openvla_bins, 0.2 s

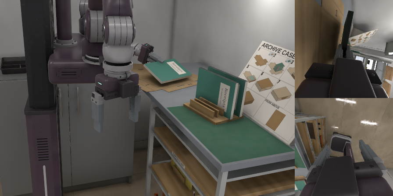R -76 57 827, -5 93 37, -78 20 -60, 94. L 69 -182 1718, 81 51 -29, 27 -76 -60, 13. Base. Camera 552, 5 -92 -38

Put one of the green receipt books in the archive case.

128 128 128 128 128 128 255 127 133 130 128 128 128 1 128 128 128
